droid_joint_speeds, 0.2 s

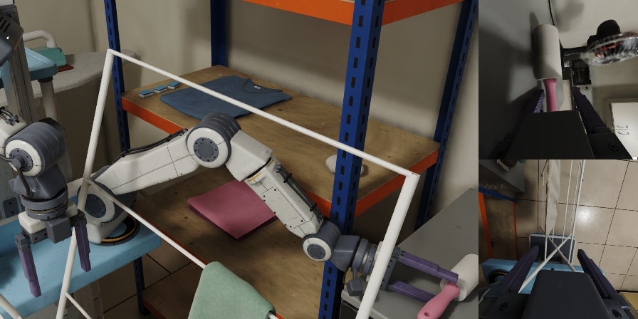R joints -30 -9 114 0 75 30, 518 -45 115, 0 0 -100, 0 -100 0, 80. L joints 25 49 87 -7 -38 92, 957 487 42, 92 36 -14, 15 0 99, 58. Torso joints 519. Camera 1212 -302 717, -63 61 -48, 69 72 1

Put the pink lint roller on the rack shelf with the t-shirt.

[0.00, 0.00, 0.00, 0.00, 0.00, 0.00, 0.00, 0.00, 0.10, -0.21, -0.01, 0.11, 0.02, 0.28, 0.000]
